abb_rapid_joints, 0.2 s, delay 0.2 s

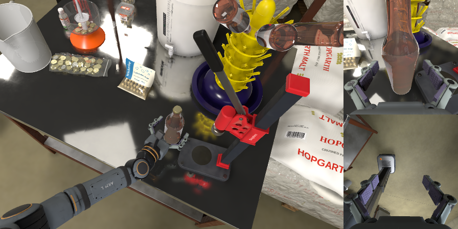R joints 4 145 111 144 -77 12, 403 -337 555, 0 0 -100, 0 -100 0, 106. L joints 1 29 60 -83 -21 -58, 552 577 106, 79 55 -26, 57 -82 0, 106. Torso joints 945. Camera 361 259 896, 22 41 -88, 94 -35 7
T_ROB_R: MoveAbsJ [4.0,145.1,110.7,144.1,-76.9,12.1], vmax, fine, tool0;
T_ROB_R: g_MoveTo 106.0;
T_ROB_L: MoveAbsJ [0.5,28.9,60.3,-83.5,-21.1,-57.5], vmax, fine, tool0;
T_ROB_L: g_MoveTo 106.0;
Set_torso [944.8];

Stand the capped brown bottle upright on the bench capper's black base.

T_ROB_R: MoveAbsJ [3.9,145.2,110.6,144.2,-76.8,12.0], vmax, fine, tool0;
T_ROB_L: MoveAbsJ [0.7,28.8,59.9,-83.9,-21.0,-57.2], vmax, fine, tool0;
T_ROB_L: g_MoveTo 66.8;
